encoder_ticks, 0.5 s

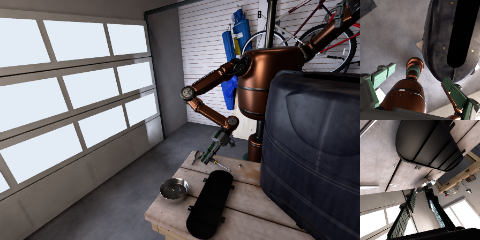R joints -9 70 -40 121 -5 -91 -37, 357 -608 1066, 31 -75 -59, 95 19 25, 27. L joints 126 34 -66 67 123 -115 72, 510 -15 1671, 0 0 -100, 0 -100 0, 138. Torso joints 678. Camera 1146 -848 1656, -91 14 -38, 19 98 -10
1948,2842,1589,3420,1993,1008,1624,27,3478,2431,1300,2813,3446,736,2870,138,678

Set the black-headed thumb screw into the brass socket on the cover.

1974,2744,1384,3410,1673,907,1560,27,3478,2432,1300,2813,3445,736,2870,138,678
